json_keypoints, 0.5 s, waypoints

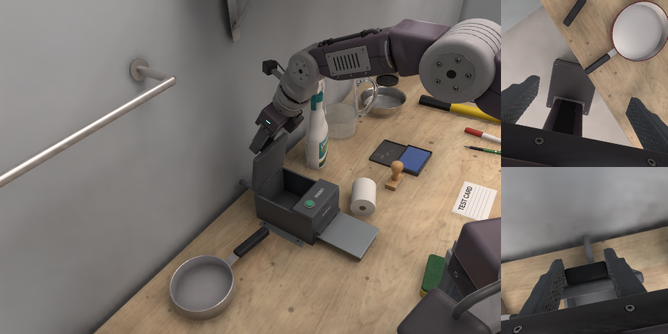R 501 -670 208, 37 -37 -85, -71 -71 0, 50. L 407 -19 420, 0 0 -100, 0 -100 0, 110. Camera 547 61 740, -1 -77 -64, -99 10 -11
{"right": {"points": [456.3, -625.6, 310.2, 525.8, -645.7, 208.3, 476.4, -695.2, 208.3]}, "left": {"points": [406.6, -19.1, 540.3, 406.6, -83.8, 420.2, 406.4, 46.2, 420.5]}}

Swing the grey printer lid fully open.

{"right": {"points": [457.7, -627.3, 307.1, 526.6, -649.0, 205.7, 479.4, -696.3, 205.7]}, "left": {"points": [406.8, -19.2, 540.3, 406.9, -84.0, 420.3, 406.7, 46.0, 420.4]}}
